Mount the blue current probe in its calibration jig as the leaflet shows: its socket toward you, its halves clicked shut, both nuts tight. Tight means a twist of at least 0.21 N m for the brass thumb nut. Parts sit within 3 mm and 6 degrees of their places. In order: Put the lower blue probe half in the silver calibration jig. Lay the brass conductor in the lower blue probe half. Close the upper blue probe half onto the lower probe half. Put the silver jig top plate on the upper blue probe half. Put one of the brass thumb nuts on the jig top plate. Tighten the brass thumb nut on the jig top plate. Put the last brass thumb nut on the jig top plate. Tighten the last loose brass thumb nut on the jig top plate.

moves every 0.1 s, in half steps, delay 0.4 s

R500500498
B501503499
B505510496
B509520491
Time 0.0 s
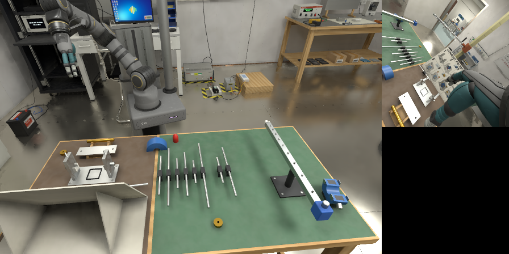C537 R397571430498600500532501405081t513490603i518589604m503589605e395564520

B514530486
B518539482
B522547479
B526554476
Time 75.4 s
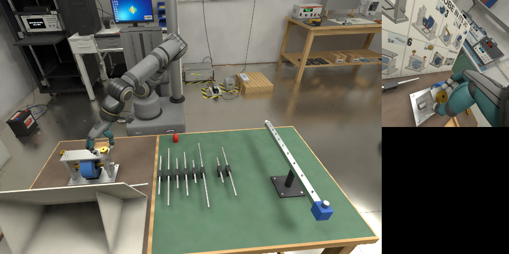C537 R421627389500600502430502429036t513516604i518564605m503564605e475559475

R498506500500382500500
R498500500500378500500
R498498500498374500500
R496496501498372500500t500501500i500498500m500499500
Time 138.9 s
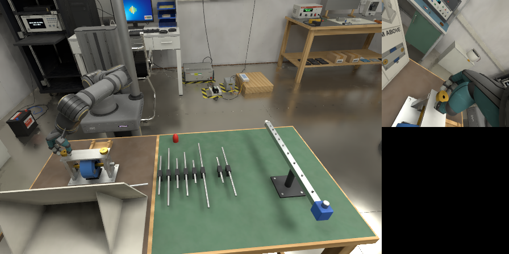C537 R388628386501600501402501521024t512520604i519556605m503557605e424591459

R500500502498380500500
R500500502498380502500
R500502502500380500500m501500500
R497502503500382500500
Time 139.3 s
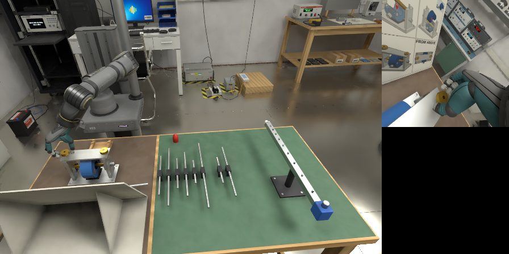C537 R388628386501600503410502457033t512516604i519561605m503562605e429582473

R497502503500384498500
R498498502498384500500
R498492500498384498500
R498490500498382498500e483514447
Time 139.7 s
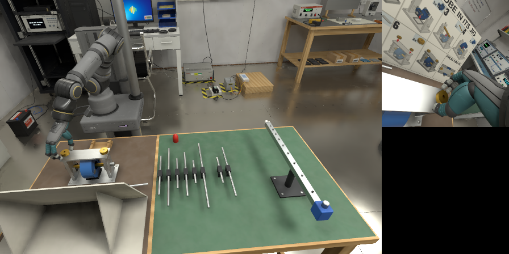C537 R388628386499600503464502407035t512516604i518563605m503563605e415562484

R498494500499380496500e528536420
R498498498499380496500t500502500i500499500m500498500e547556398
R497500497499380496500t500505500i500496500m500496500e546576385
R496502499500382498500m500496500e536588385
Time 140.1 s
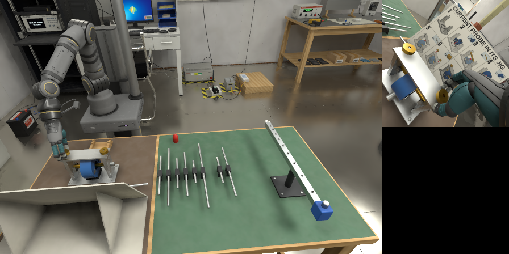C537 R388628386497600502544503410035t512515604i518563605m504563605e389552480

R498502502500398498500i500496500m500496500
R500502502502422498500t500503500i500496500m500496500
R498502502502478498500t500503500m500496500
R498500500502534498500t500501500i500497500
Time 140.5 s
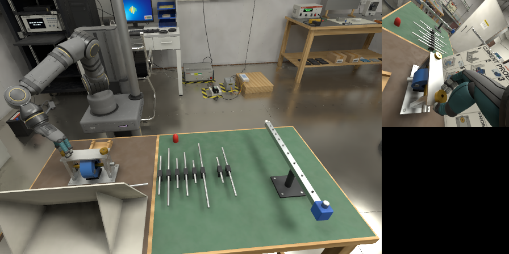C537 R388628386497600498590502456030t512518604i518561605m504561605e395560467

R500500500500582498500t501512497i499493498m500497499
R500498500500604500500t503526490i499483494m500493497
R502498500500616500500t505534484i499478491m500490495e551464585
R502498500500620500500t505531486i499480492m500491496e552470589
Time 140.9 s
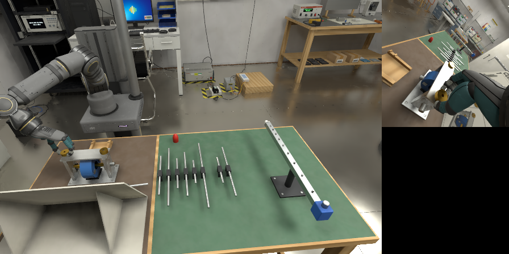C537 R388628386498600498599501486024t512521604i518558605m504556605e397569456

R502498498500620500500t506530488m500490497
R500498498500620500500t506527490i499482494m500492498
R500500498500620500500t506524491i500484495m501493498
R501500496500620500500t504520493i501487496m501495498e619584535
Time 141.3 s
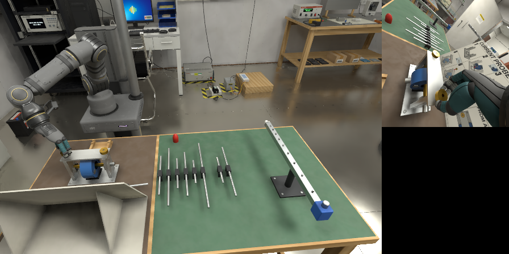C537 R388628386498600500574501433019t511523603i518556605m504555604e402563466

R503500497500620502500t503515495i500489497m501496498
R503498495500620502500t503512497i500491498m500497499
R503500495500620502500t503511497i499492498
R501502494500620502500t504512497e534588465
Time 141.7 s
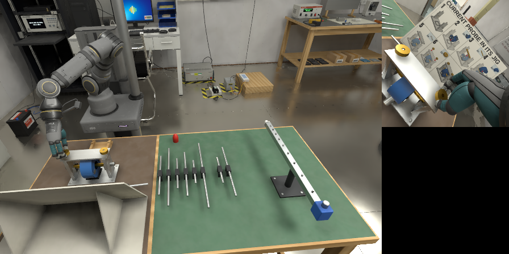C537 R387628386499600502498502400020t512523604i517557605m504555605e421568481

R501502496500620502500t505513497e502542455
R499500496500620502500t505514497i500491498e478514440
R499500496502620502500t505516496i500490497m500496499e463510424
R499500496502618502500t504513497i500491498
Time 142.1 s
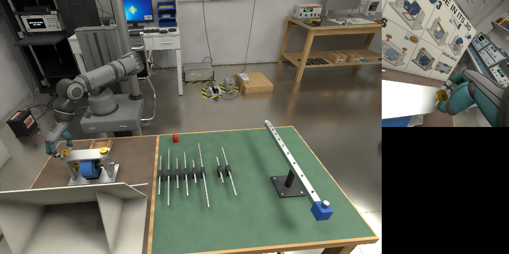C537 R388628386500600502431502428021t511522604i517556605m503556605e435589478

R499502496502602502500t502505499i500497499m500498499e446510418
R497502495500580500500t500499500i499500500m500500499e445498433
R497500497500548500500t501498500i499501500m500501500
Rt501498500i500502500m500501500
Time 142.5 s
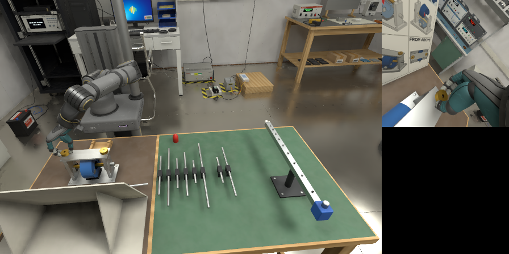C537 R388628386501600502401502485021t511523604i518556605m503556605e432590470

Rt501498500i500503500m500502500
Rt500495500i500505500m500505500
Rt501495500i500504500m501506500
R498500500500502500500m501504500
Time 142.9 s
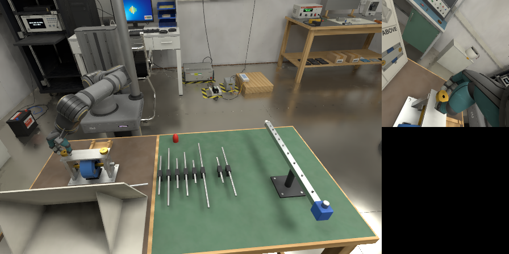C537 R388628386501600501405501531025t511520604i517558605m503558605e423591457

Rt502498500
R498500500500488500500
R500500500500460498500t501500500
R500498500500428498500
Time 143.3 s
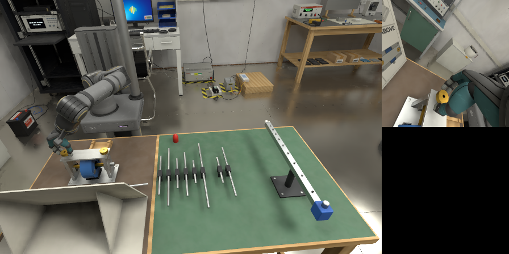C537 R388628386501600501405501531035t511516604i517563605m504563605e423591457

R500498502500402500500
R500498502500388502500
R500498502500382502500e498416594
R498498502500380502500
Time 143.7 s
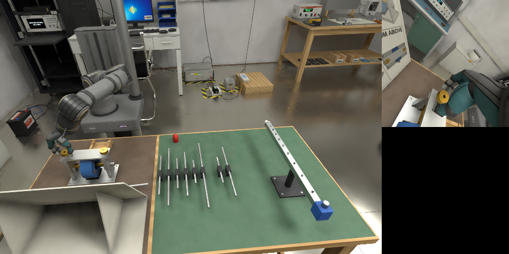C537 R388628386502600501401502511035t513515604i517563605m504564605e426589462

R498500500500380500500
R498500502500380500500
R498502502500382500500
R499504504500382498500
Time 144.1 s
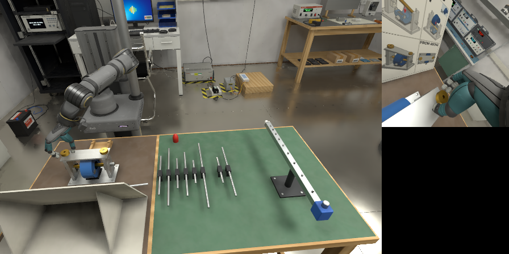C537 R388628386500600502418502442035t513515604i517563605m504564605e427575479

R500500502498386498500
R498492500498388498500
R498490502498388498500i501500500e446498466
R498494500498384498500e501520439
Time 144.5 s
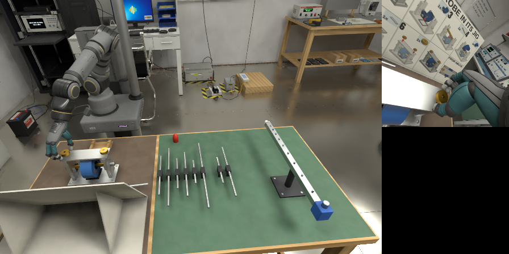C537 R388629386498600503471502404035t513515604i517563605m504564605e411559484

R498496498499380496500e534540413
R498498498499378496500t500504500i500496500m500497500e546560393
R498498498499378496500t500505500i500495500m500496500e544578385
R498500500500384498500i500495500m500496500e530586392
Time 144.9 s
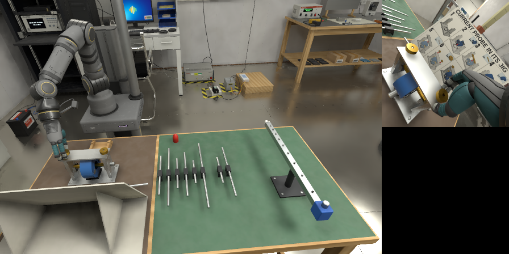C537 R388628386497600502540503409035t513515604i518563605m504563605e388552482

R498502502500404498500t500504500i500495500m500496500
R498502502502438498500t500503500m500496500
R498502502502496498500t500503500i499500500m500496500
R500500500502548498500t501508498i499493498m500498499
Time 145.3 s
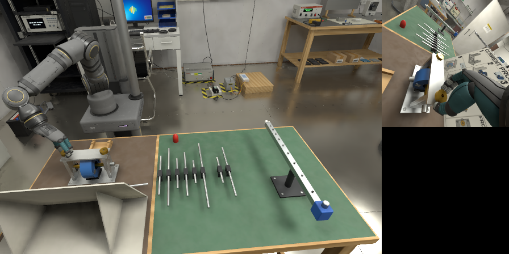C537 R388628386498600498592502461029t513519604i518559605m504561605e395561465

R502500500500590498500t502522492i499483494m500494497
R502498500500610500500t503523492i500482494
R502498500500618500500t503524491m500494498
R502498500500620500500t504525490i499482493m500494498
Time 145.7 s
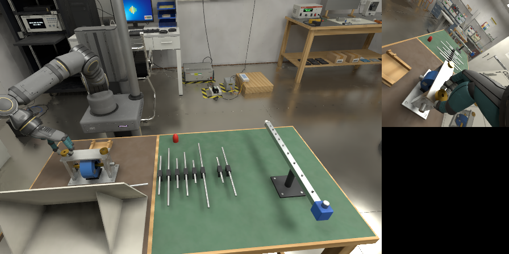C537 R388628386498600498598501483023t512521604i517558605m504557605e397568457

R502498498500620500500t505526490
R502498498500620500500t506523491i498484494
R501498496500620500500t507520493i499486495m500495498
R501498496498620500500t507518494i499487496m500496499e623594529
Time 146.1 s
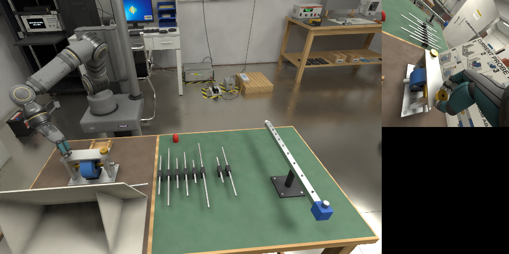C537 R388628386498600500570501429020t510523604i519555605m504556604e402562467

R501498496498620502500t506516495i499488496
R501498494500620502500m500497499
R501500494500620502500t504515496i499489497e562618471
R501502494500620500500e525576460
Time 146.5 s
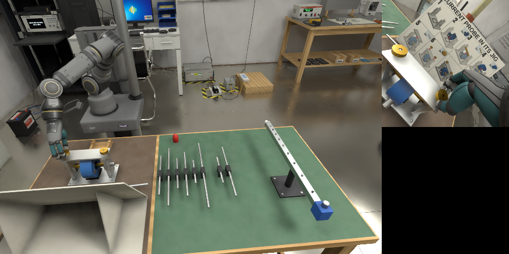C537 R388628386499600502502502400020t511523604i519556605m504556604e416564480

R499500496500620502500t505515496m500498500e497538450
R499500496502622502500i499490497e476518433
R498500498502622502500e460512420
R497500497500616502500t504510498i499493498m500498499e450512413
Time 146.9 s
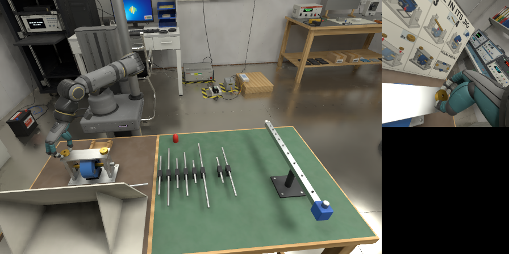C537 R388628386500600502434502425021t511522604i518556605m503556604e434586479

R497500497500596502500t501502500i500498500m500499500e445504422
R497500497502562500500t500499500i501500500m500501500
R498500498502504500500t500499500i501501500m500502500
R500502498500452500500t500498500i500502500m500502500
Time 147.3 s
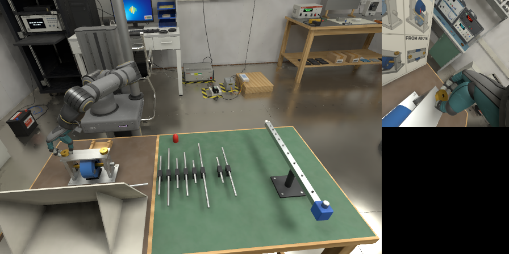C537 R388628387502600501400502500021t511522604i518556605m503556605e429591465

R502500500500410500500t500498500i500503500m500503500
R500498502500392500500t500495500i500505500m500505500
R500498502500382500500t501496500
R500498502500380500500i499503500
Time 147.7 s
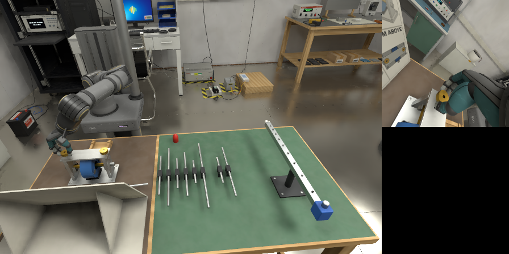C537 R388629386501600501401501513025t511520604i518558605m503558605e426590462

R500500502500380500500t501499500i499502500
R500500502500380502500t501499500
R498502502500382500500
R498502502500382500500
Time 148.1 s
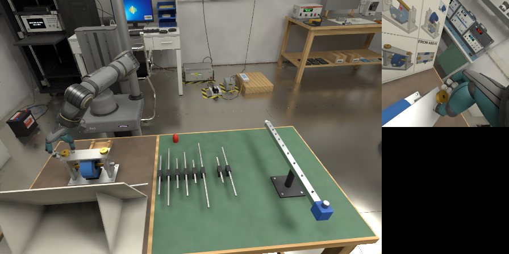C537 R388628386501600502411502454033t511516604i518562605m503563605e430582474

R496500501500384498500
R498494502498384500500
R498492502498384498500e430492466
R498494500498382498500e493516441
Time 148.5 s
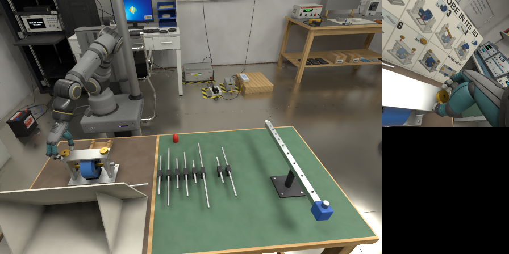C537 R388629386499600503476503403035t512515604i517563605m503563605e406557485

R498496498499380496500e532540413
R499496496499378496500t500503500i500497500m500497500e546560393
R498498498499378496500t500505500i500495500m500496500e544580385
R498500500500382498500i500495500m500496500e531588388
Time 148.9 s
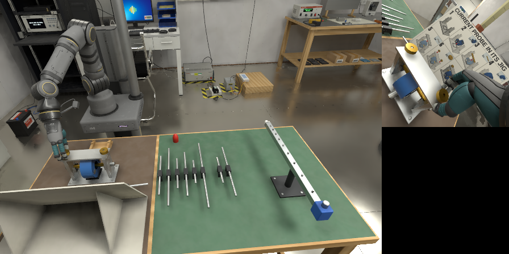C537 R388629387497600502538503408036t512515604i517564605m503563605e389552482

R498502502500402498500t500504500i500495500m500496500
R498502502502426498500t500503500i500495500m500496500
R498502502502458498500t500501500m500496500
Rt501515496i500490497m501497499
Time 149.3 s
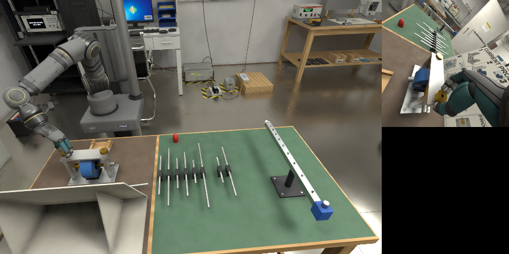C537 R388628386498600498591501459029t513518604i517560605m503560605e396561466

Rt503528489i499481493m501493497
Rt504533486i499478491m501491496
Rt504528488i499480492m500492497
R500500500500506500500t503527489m500491497
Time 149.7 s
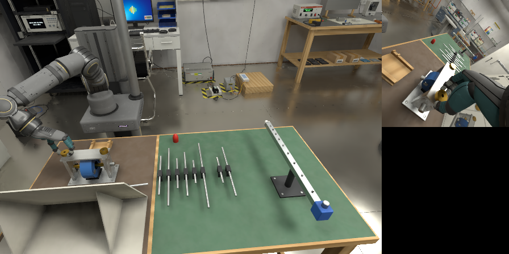C537 R388628386499600498600501501024t513520604i517557606m503556605e396571453

R500500500500532500500t503524491i501482494m500493498
R500498500500562500500t502521493i501484495m500494498
R500498500500590500500t502518494i501486496m500495499
R500500498500608500500t502515496i500488497m500496499
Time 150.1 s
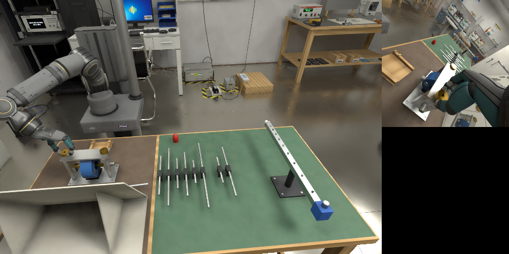C537 R388628386499600498600501500020t512523604i516556605m503555604e395571453

R500500498500616500500t502513496i500490497m501497499
R500500498500620500500t502512497i500491498m501498499e561480583
R500500498500620500500t502511497i500492498
R500500498500620500500t503510498
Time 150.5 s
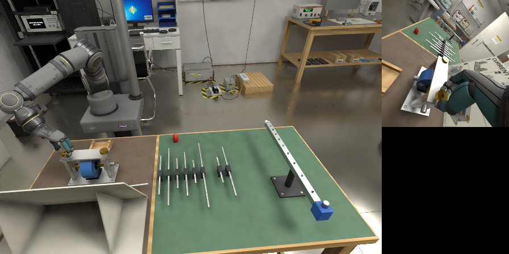C537 R388628386498600499588501453021t512523604i518556605m503555605e401565463

R498500498500618500500t503512497e608560549
R499500496500618502500t504514496i499490497m500496499
R501500496500620502500t503515496
R501500496500620502500t503516496i499488497m500495499
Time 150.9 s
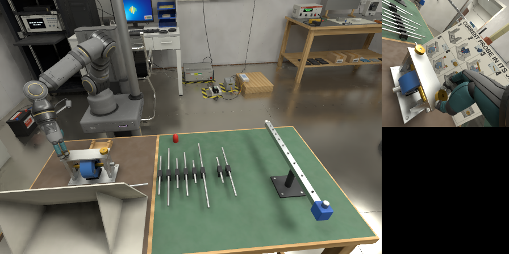C537 R388628386499600501532502405021t511522604i519556605m504556605e413563477

R501500496500620502500t503517496e556608478
R499502496502620502500t504517495e522568466
R499502496502620502500t505516496i499490497e495534450
R497502495502620502500t505513497i499491497m500497499e475514435
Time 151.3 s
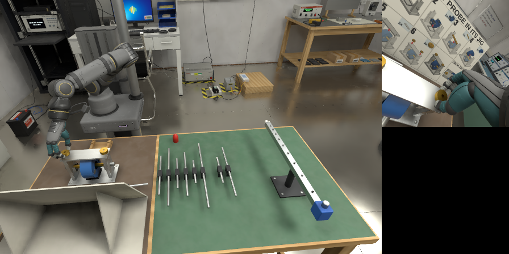C537 R388628386500600502467502406021t512522604i518556605m504555605e428576481

R497502495502620502500t505511498i499493498e460508422
R497500497500616502500t504507499i499495499m500498500
R497500497500598500500t501502500i500499500m500499500e448514419
R497500497502568500500t500500499i501500500m500501500
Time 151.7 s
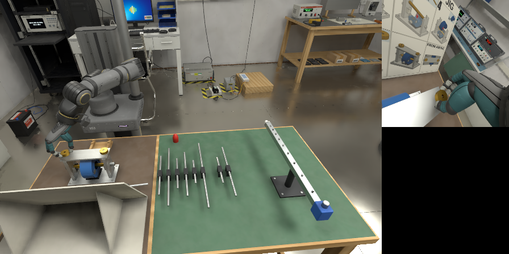C537 R388628386501600502408502462021t511522604i518555606m503555605e433590473

R497500497502510500500t500499500i501501500
R498502500502456500500t500498500i500502500m500501500
R500500502500414500500t500498500i500503500m500502500
R500500502500392500500t500494500i500507500m500506500
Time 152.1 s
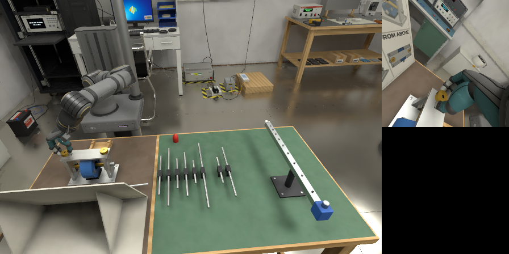C537 R388628386501600500403501523023t511521605i518556606m503557606e425592459

R500500502500382500500t501495500i500506500
R500500502502380502500t501497500i499504500
R502500502500380502500
R500502502500380502500
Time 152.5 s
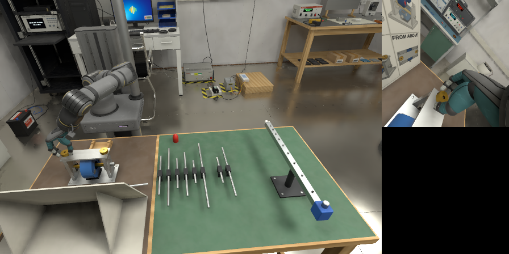C537 R388628386501600501402502482029t511518604i519559606m503559606e430587469

R499502504500382500500
R497504503500382500500t501500500
R498502502500384498500
R498496502500384498500
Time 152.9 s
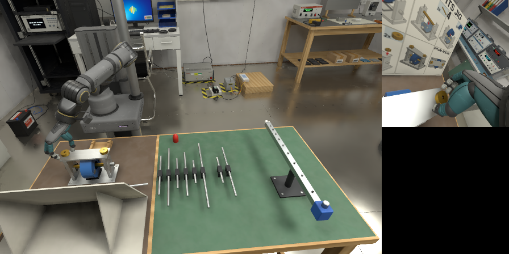C537 R388628386500600502441501419036t512515604i518563606m503563606e423569483

R500494502498384500500
R500494500498382500500e482514445
R498494498498380498500e529538416
R499496496499378496500t500503500i500496500m500497500e550560392
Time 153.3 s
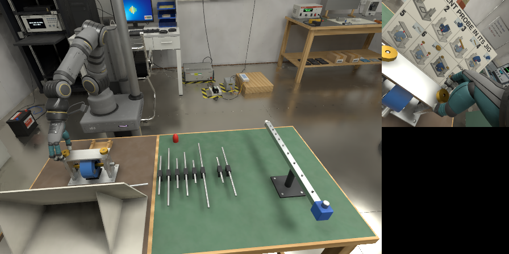C537 R388629386498600502510503401036t513515604i518564606m503562605e393552484

R498498498501378496500t500505500i500494500m500495500e544578383
R496500499500382498500t500505500i500493500m500495500e531590386
R498502500502400498500t500505500i500494500m500494500
R498504502502428498500t500504500
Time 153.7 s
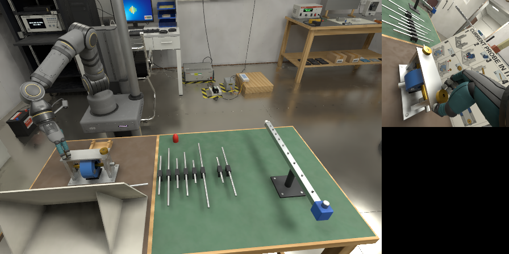C537 R388628386497600499575502434035t513515604i518563606m503563605e394557471

R500502502502484498500t499500500i500497499m500499500
R500502500502538498500t501511497i500490497m500497498
R500500500502584498500t502521493i499484494m501494497
R500500500500606500500t503524492i499484494m501493497
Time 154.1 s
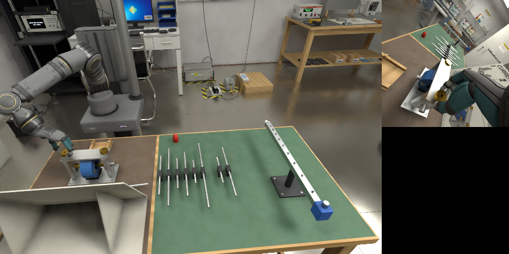C537 R388628386498600498599502487025t513520605i518557606m503557606e397568457

R500500500500616500500t503522493i499485495e555462584
R500498498500620500500t503521493m500494498e555472586
R500500498500620500500t503519494i499486496
R500500498500620500500t504517495i499488497m500495499
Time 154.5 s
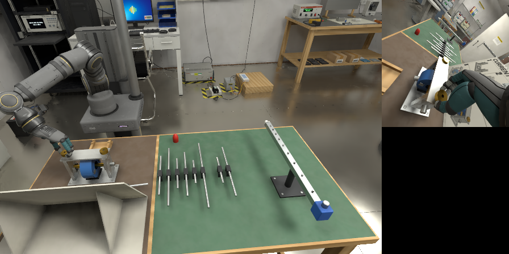C537 R388628386498600499589501454021t512522604i518555605m504555604e401565462

R498500498500618502500t504515496i499490497m500496499e603552552
R499500496500618502500t504512497i499491497m500497499
R499500496500620502500t503509498i499492498m500498499
R499500496500620502500t502508498i499493498e596634493
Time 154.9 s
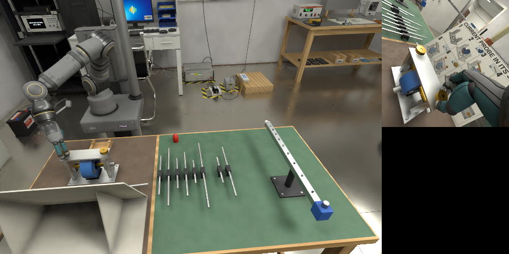C537 R388629386499600501533501406020t511522604i518555605m503555605e412563477

R501502496500620502500t502508499e564616477
R501502496502620500500m500498500e528574467
R498502498502620500500t503510498e498536454
R496502499502620502500m501496499e479520438
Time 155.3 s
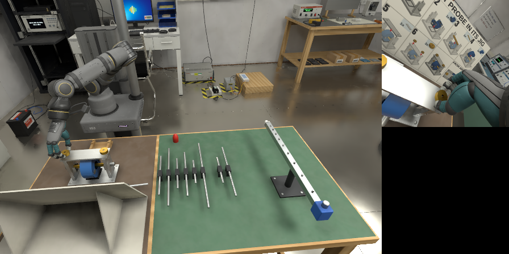C537 R388628386500600502460502408021t512521604i518555606m503555605e431580480

R496502499502620502500t503509498e464516420
R496502499502618502500t502506499i500495499m500497499e450514409
R496502499502602500500t500502500i500498500m500499500e444504418
R498502500502578500500t500499500i500501500m499500500
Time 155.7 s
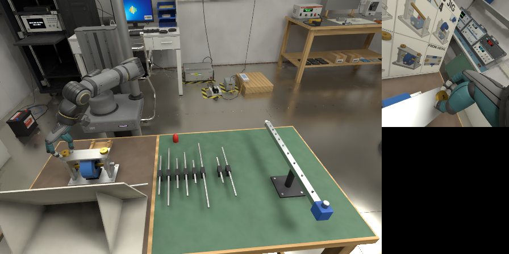C537 R388628386502600502408502460021t513522604i518555605m503556605e433590473

R498500500502546500500t500499500i500501500m500501500
Rt500498500i500502500m500502500
Rt500498500i500502500m500503500
Rt500495500i500507500m500506500
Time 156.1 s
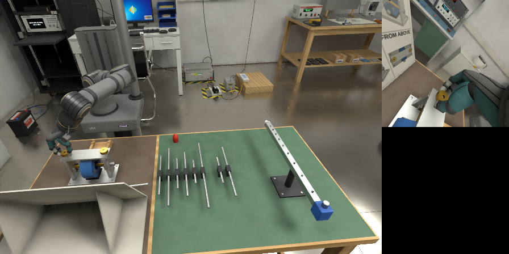C537 R388628386501600501402501518022t512521605i518555606m503557605e427592462

hold
R498500500t501497500
Rm501501500
R498500500500484500500
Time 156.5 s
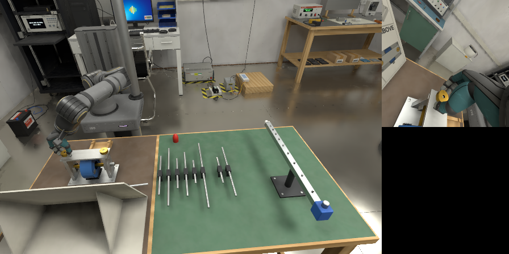C537 R388628386501600501405501532029t512518605i518559606m503560606e423592457

R500498500500456500500e524478540
R500498502500424500500
R500498502500400500500
R500498502500388500500
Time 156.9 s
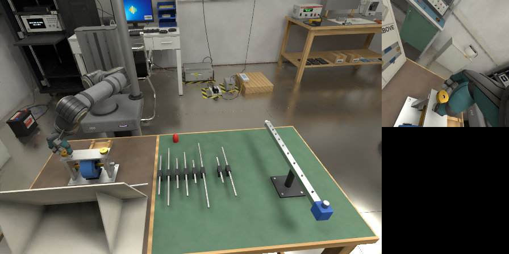C537 R388629386501600501405501531036t513515605i518564606m503564606e423592457

R500498502500382500500
R500500502500380500500
R500500502498380500500
R500502502498380500500
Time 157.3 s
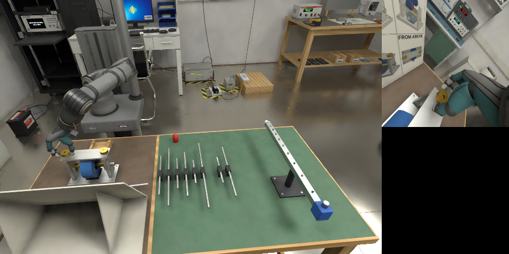C537 R388628386501600502403502475036t513515605i518564606m504564606e429584471

R498502502500382500500
R498504502500382500500
R498500502500384500500
R500494502498384498500
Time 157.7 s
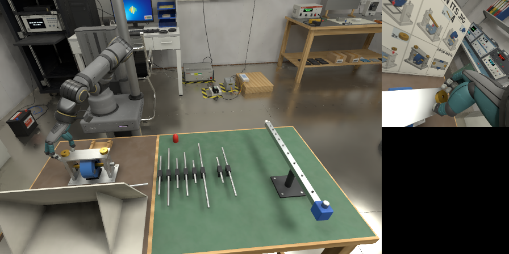C537 R388628386500600502439502420036t513515605i518564606m504564606e423570482

R500494502498384498500e452502459
R498494500499382496500e506524434
R498496498499380496500e539544408
R498498498499378496500t500506500i500494500m500494500e547564391
